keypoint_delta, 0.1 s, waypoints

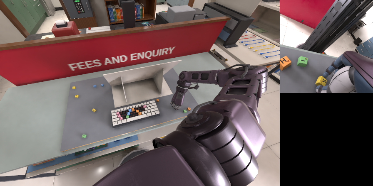R 238 598 319, 0 100 0, -37 0 -93, 10, tips 13 23 105, 13 55 106, 5 37 62, -8 34 55, -18 33 50. Base. Head -34 54. Camera 625, 0 81 58, 100 0 0

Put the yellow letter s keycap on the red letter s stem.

R500499500496500491503500510t500506500i501493500m500500499r500500500l499500499 B500501500 E502500
